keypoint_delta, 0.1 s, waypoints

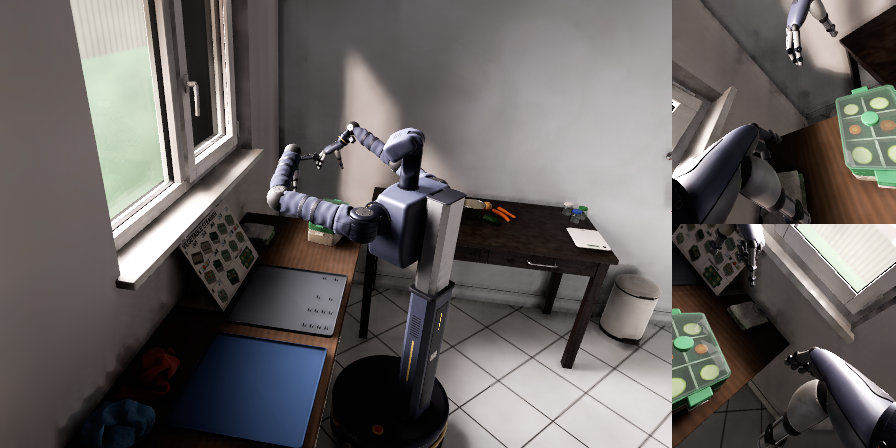R 15 830 2261, 0 100 0, -99 0 -16, 96, tips 15 -12 123, 21 105 124, 4 106 125, -13 107 121, -28 103 103. L -149 833 1995, 0 100 0, 16 0 -99, 72, tips 15 12 123, 15 -105 124, 6 -44 74, -10 -40 66, -21 -39 60. Base. Camera 1119, 2 45 89, 100 -5 0

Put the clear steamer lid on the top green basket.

done
